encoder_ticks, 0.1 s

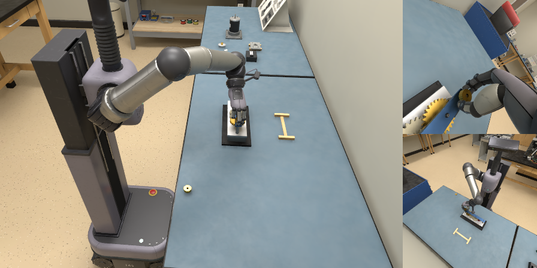R joints 134 5 49 88 116 94 -39, 487 -41 103, 0 0 -100, 15 -99 0, 18, tips 11 23 104, 20 53 105, 5 54 104, -9 34 51. Torso joints 676. Base. Camera 414 -879 770, -5 75 -66, 100 8 0
3569,2105,2602,3051,3364,3118,1601,18,11,23,104,20,53,105,5,54,104,-9,34,51,676,0,0,2048

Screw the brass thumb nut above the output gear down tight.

3491,2043,2564,2834,3553,3265,1847,4,14,35,101,19,49,103,5,49,103,-9,35,49,676,0,0,2048
